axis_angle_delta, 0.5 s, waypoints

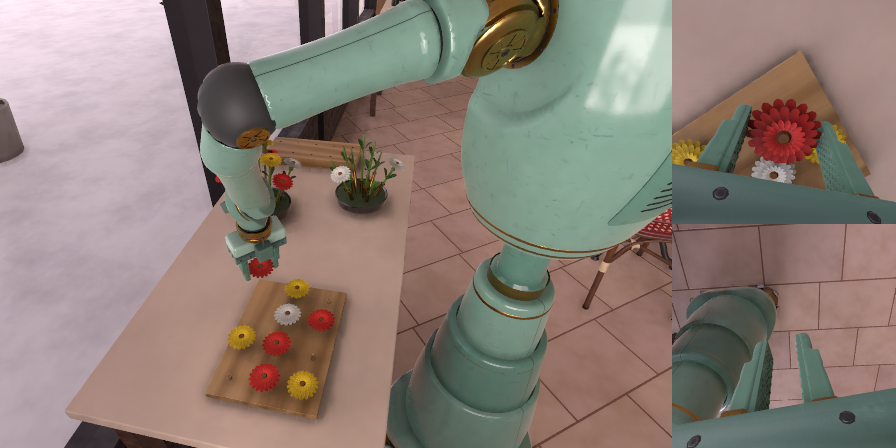R 274 -298 1004, 0 0 -100, 14 -99 0, 22. L 249 516 919, 15 -1 -99, 11 -99 3, 56. Base. Camera -379 645 1551, 69 -34 -63, -45 -89 0

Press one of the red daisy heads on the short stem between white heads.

right position: 0.0 0.0 0.0
left position: 10.0 -16.1 2.5; rotation: -0.02 -0.93 -0.37 8.5; gripper: 4.6
base: 0.0 0.0 0.0
